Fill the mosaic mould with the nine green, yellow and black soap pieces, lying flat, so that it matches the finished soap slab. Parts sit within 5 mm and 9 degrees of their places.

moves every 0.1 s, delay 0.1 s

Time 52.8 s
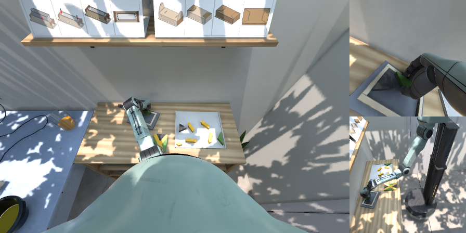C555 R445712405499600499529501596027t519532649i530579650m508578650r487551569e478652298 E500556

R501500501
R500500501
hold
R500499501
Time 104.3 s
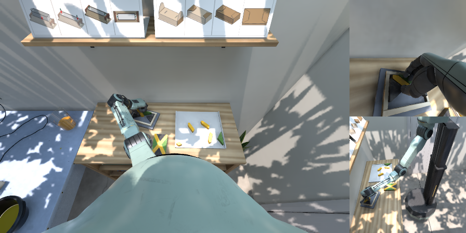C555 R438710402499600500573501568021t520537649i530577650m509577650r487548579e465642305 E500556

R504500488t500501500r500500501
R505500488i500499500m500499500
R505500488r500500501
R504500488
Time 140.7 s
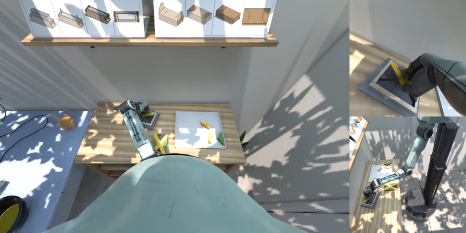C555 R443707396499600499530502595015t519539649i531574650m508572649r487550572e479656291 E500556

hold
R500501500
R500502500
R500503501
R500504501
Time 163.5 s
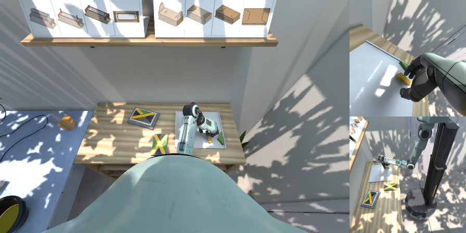C555 R556706357498600501598502479042t519526648i530586650m508587650r487549580e508664276 E500556

R518507494500510499500
R513506496499508499500
R509504497499505500500
R504502498500502500500
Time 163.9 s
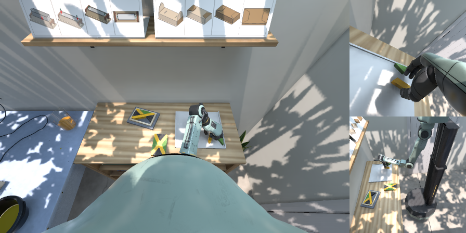C555 R562709355499600501595502468042t519526648i530586650m508587650r487549580e510663279 E500556

hold
R500500500
hold
hold
R500501500
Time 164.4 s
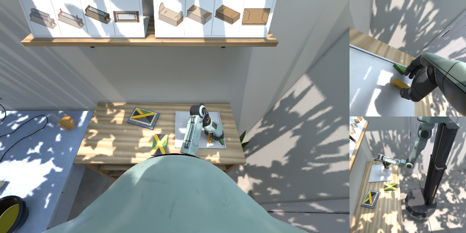C555 R562709355499600501594501467042t519526648i530586650m508587650r487549580e510663279 E500556

R500503500
R500506499
R500507499
R500507500
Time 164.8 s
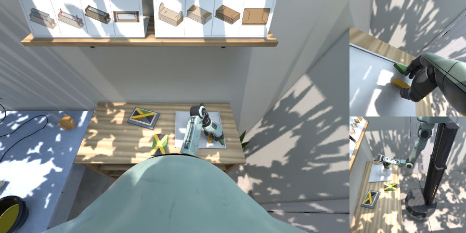C555 R562711355499600501595501467042t519526648i530586650m508587650r487549580e510663278 E500556

R500508500500501500500
R500508499
R500506500
R500505500
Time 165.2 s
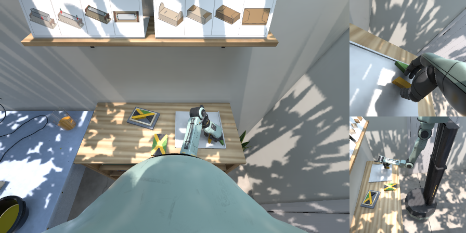C555 R562714355499600501594501466042t519526648i530586650m508587650r487549580e510663278 E500556

R500505500
R499504500
R499502500
hold
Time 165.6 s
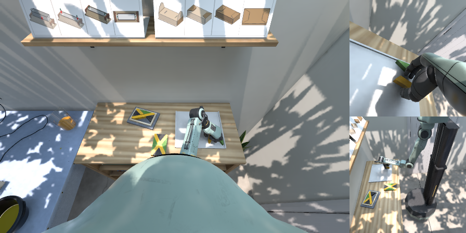C555 R562716355499600501594501467042t519526648i530586650m508587650r487549580e510663278 E500556

hold
R500501500
R500502500
hold
hold
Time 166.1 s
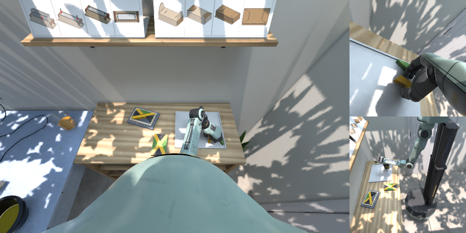C555 R562716355499600501594501467042t519526648i530586650m508587650r487549580e510663278 E500556

hold
Rt500503500i500497500m500496500
Rt500504500i500495500m500495500
Rt500504500m500495500
Rt500504500i500495500m500495500
Ri500495500m500495500
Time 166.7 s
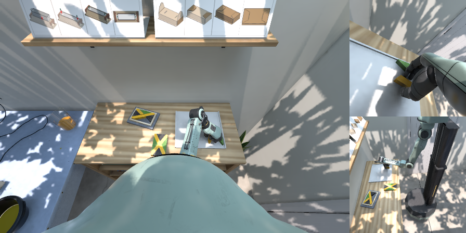C555 R562716355499600501594501467033t519529648i530582650m508582650r487549580e510663278 E500556

Rt500503500i500495500m500495500
Rt500503500i500495500m500495500
Rt500503500i500495500m500495500
Rt500503500i500495500m500495500
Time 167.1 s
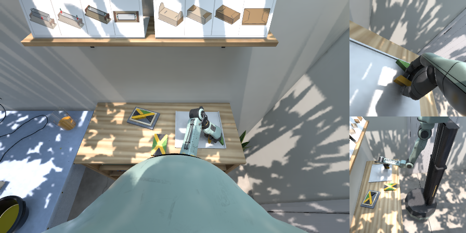C555 R562716355499600501594501467024t519533648i530576650m508576650r487549580e510663278 E500556

Rt500504500i500495500m500495500
Rt500504500i500495500m500495500
Rt500501500i500499500m500499500
Rt500505499i500498499m500498499r500500497
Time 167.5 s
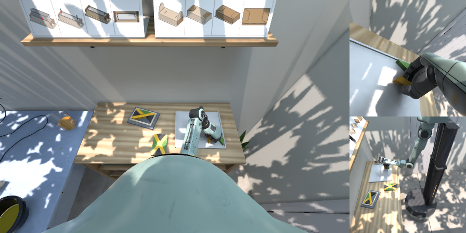C555 R562716355499600501594501467018t519534649i531571651m508571651r487549580e510663278 E500556

Rr500500496
Rt501507499i500496499m500496499
Rr500500497
Ri499496499m500496498r500500497
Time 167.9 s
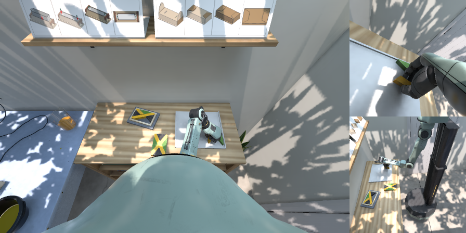C555 R562716355499600501594501467017t520535649i531571650m508571651r487549576e510663278 E500556

hold
Rr500501497
hold
hold
hold
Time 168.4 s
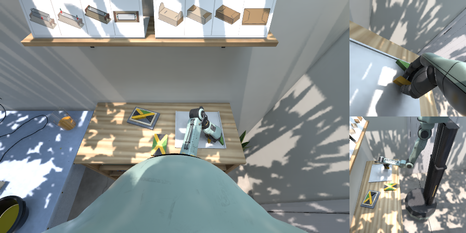C555 R562716355499600501594501467017t520534649i531571650m509571650r487550572e510663278 E500556

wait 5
R500499500
R500496500
R500494500
R500492500
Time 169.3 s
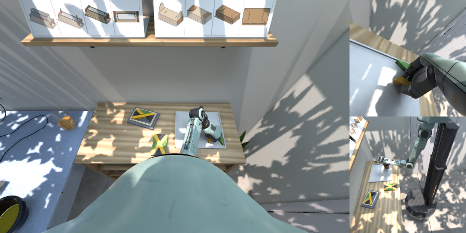C555 R562715355499600501594501467017t520534649i531571650m509571650r487550572e510663278 E500556

R499491500500499500500
R497489501500498500500
R489487504500496500500
R482485506500494500500
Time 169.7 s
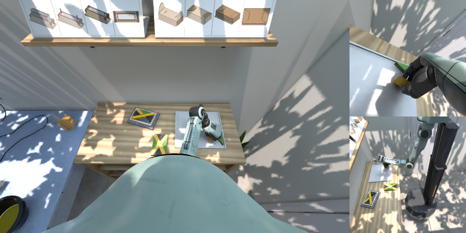C555 R560710356499600501595501470017t520534649i531571650m509571650r487550572e509663278 E500556

R479484507500493500500
R478485507500493500500
R473490509500492500500
R467496510500491500500
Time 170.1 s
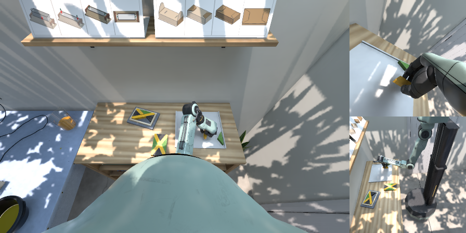C555 R550704359499600501598501481017t520534649i531571650m509571650r487550572e506664277 E500556

R463499511500490500500
R461499512500489501500
R461499512500489501500
R461500511500489501500
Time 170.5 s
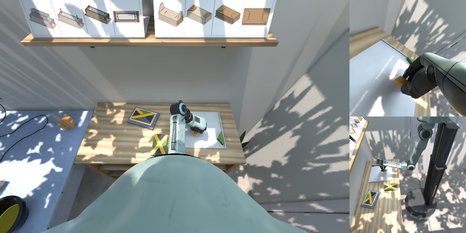C555 R533704364499600501600501497017t520534649i531571650m509571650r487550572e502664277 E500556

R461500511500490501500
R460499512500490501500
R460499512500489500500
R461500512500489500500t501507498m499497499
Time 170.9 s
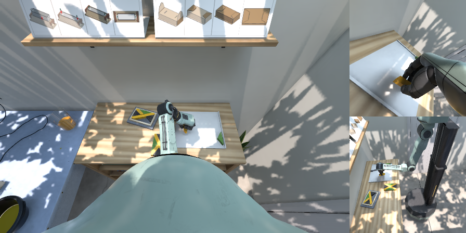C555 R515704369499600500599500513017t520534649i531571650m509571650r487550572e497664278 E500556

R462500512500489501500
R462499511500489501500
R461499511500490501500
R461499511500490501500
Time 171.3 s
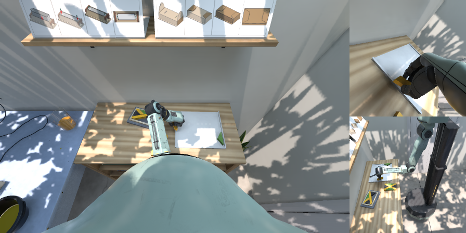C555 R498703374499600500596501529017t520534649i531571650m508571650r487550572e492662280 E500556

R461499511500489501500
R460500511500489501500
R461499512500490501500
R462500511500490501500
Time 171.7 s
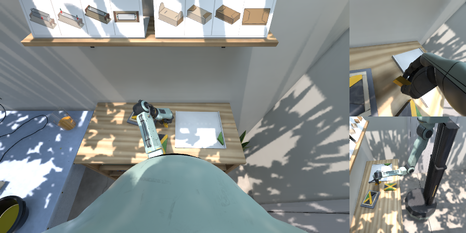C555 R480703379499600499590501544017t520534649i531571650m508571650r487550572e487660284 E500556

R461500511501489501500
R462500511501489500500
R466500510500491500500
R471503509500493501500
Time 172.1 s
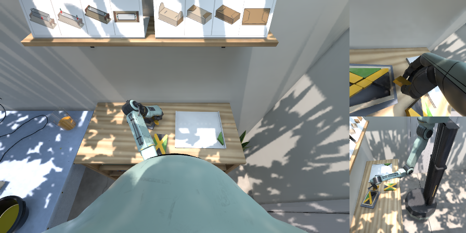C555 R464703384500600499582501557017t520534649i531571650m508571650r487550572e481658288 E500556

R476505508500494501500
R480505507500495501500
R482504506501496501500
R485505505501497501500
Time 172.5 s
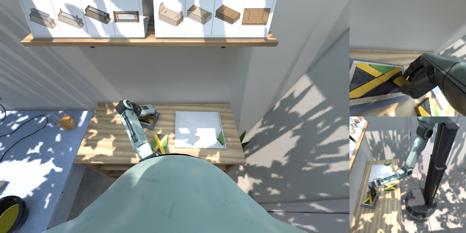C555 R454706387499600499577501563017t520534649i531571650m508571650r487550572e477655291 E500556

R489504503500497500500
R493502502500498500500
R496501502
hold
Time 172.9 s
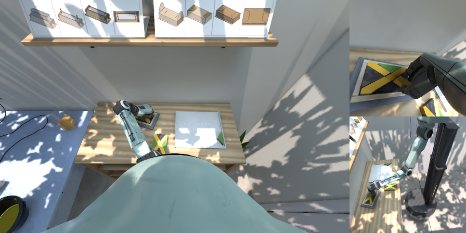C555 R451707388499600499575501566017t520535649i531571650m508571650r487550572e475654292 E500556

hold
R501499499
hold
hold
R500501500t500507498m500498499
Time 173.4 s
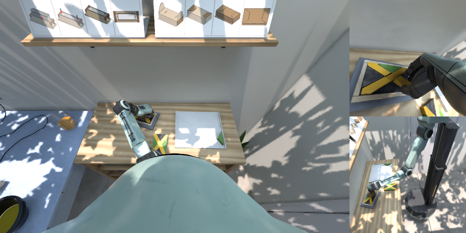C555 R451707388499600500575501566017t520535649i531571650m508571650r487550572e475654292 E500556

R500502499
R501503498500501500500
R501503498
R501503499500501500500
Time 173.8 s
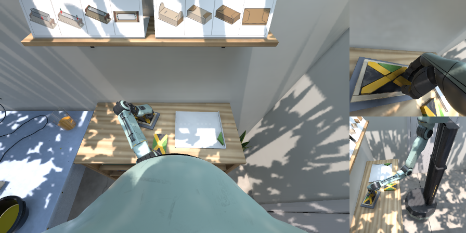C555 R451708388499600499576501565017t519535648i531571650m508572650r487550572e475654291 E500556

R501503500
R501503501
R500502501
R500501501
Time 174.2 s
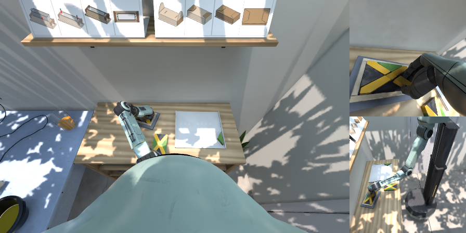C555 R451709388499600499576501564017t519535648i531571650m508572650r487550572e475654292 E500556

R500500502
hold
R500500502
hold
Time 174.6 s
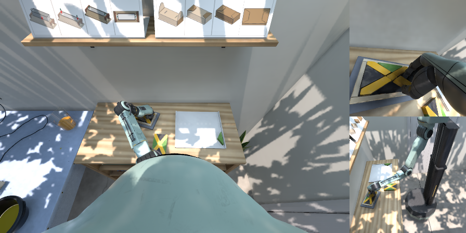C555 R451710389499600499576501565017t519535648i531571650m508572650r487550572e475654292 E500556

hold
R500499500
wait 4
R499500501
R499501501500501500500
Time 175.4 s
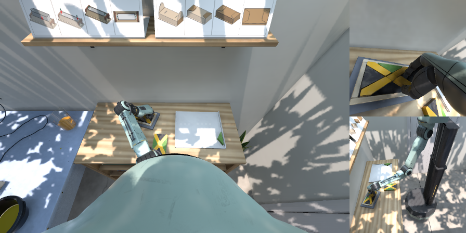C555 R451710389499600499576501565017t519535648i531571650m508572650r487550572e475654293 E500556

hold
R499500501
R499500501500501500500
hold
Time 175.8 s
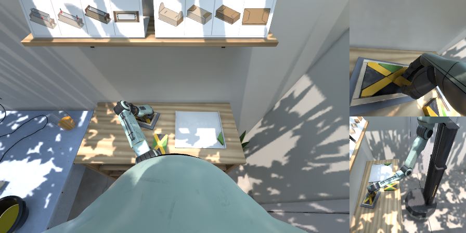C555 R451710389499600499577501563017t519535648i531571650m508572650r487550572e474653293 E500556

hold
hold
R499499501
R498499501
hold
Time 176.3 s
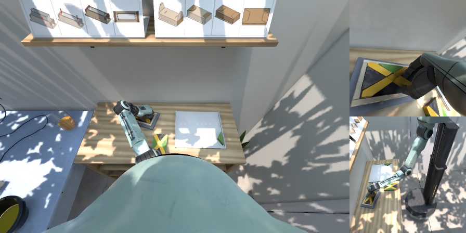C555 R450710390499600499577501563017t519535648i531571650m508572650r487550572e474653294 E500556

hold
hold
hold
R501501499
hold
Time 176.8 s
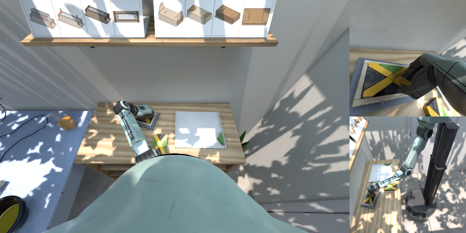C555 R450710390499600499577501563017t519535648i531571650m508572650r487550572e474653294 E500556

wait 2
Rt501503500i500498500m500498500
Rt501500500i500499500m500499500
Rt500499500i500501500m500501500
hold
Rt500500499i500502500m500502500
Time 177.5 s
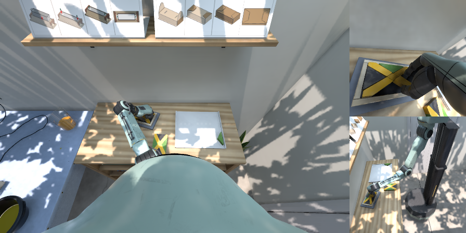C555 R450710389499600499577501563020t519533649i531572651m508572650r487550572e474653294 E500556

Rt500499500m500502500
Rt500495500i500505500m500505500
Rt500494500i500510499m500509499r500499504
Rt500496500r500499506
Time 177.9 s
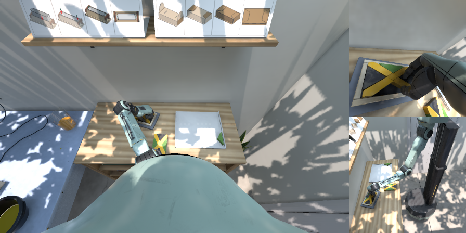C555 R450710390499600499577501563025t519531648i531575650m508576650r487550572e474653294 E500556

Rt500499500i500505500m500505500r500499506
Rt500502500r500500504
hold
hold
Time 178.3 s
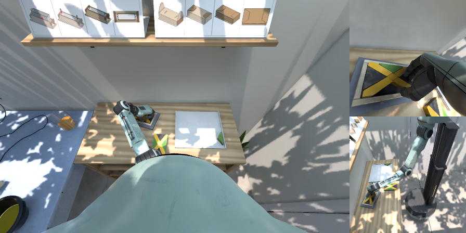C555 R450710389499600499577501563033t519530648i531582650m508583650r487549579e474653294 E500556

Rr500500501
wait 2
R500496500500499500500t500496501i500504500m500503500
R501492500500498500500t500495501i500505500m500505500
R503490500500495500500t500496500
R505489498500492500500
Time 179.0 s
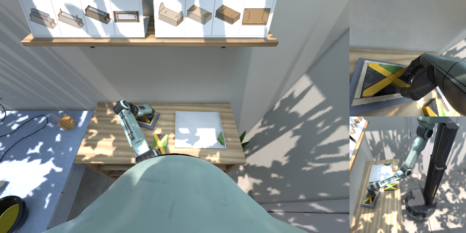C555 R451708390499600499576501565040t519526649i531586650m508586650r487549580e475654292 E500556

R511491497500488500500
R516495496500484500500
R519497495500482500500
R519497495500481500500
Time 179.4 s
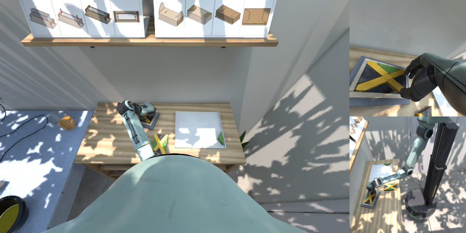C555 R456704388499600499561501579042t519525648i531587650m508588650r487549580e482659285 E500556

R519496496500481500500
R518496496500482501500
R518497496500482501500
R518497496501482500500
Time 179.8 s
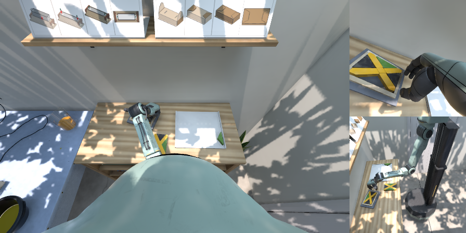C555 R464703386499600499535502593042t519525648i531587650m508588650r487549580e490663278 E500556

R517497497501484500500
R514497497500486500500
R510498498500489500500
R507499499500493500500
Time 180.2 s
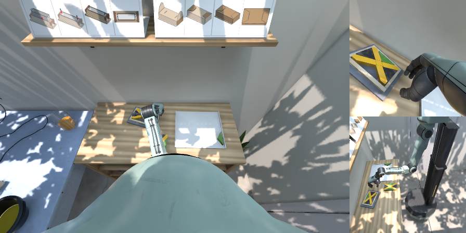C555 R471701385499600499512501599043t519525648i531587650m508588650r487549580e495664274 E500556

R504499499
hold
R500500500500500500500
hold
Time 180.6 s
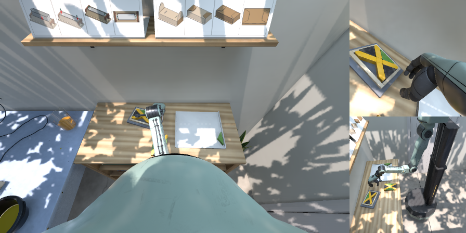C555 R473701384499600499508501600043t519525648i531587650m508588650r487549580e495665273 E500556

R502500500500499500500
R509501497500496500500
R519501495500493500500
R531501492500488500500
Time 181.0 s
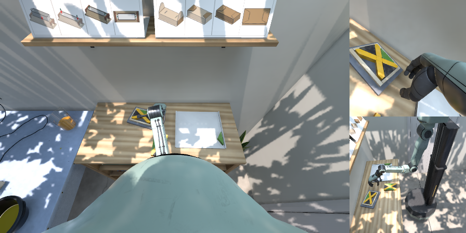C555 R477701383500600499502501600043t519525648i531587650m508588650r487549580e497665272 E500556

R540502489500484500500
R543502488500483500500
R543502488499483500500
R543501489500483500500
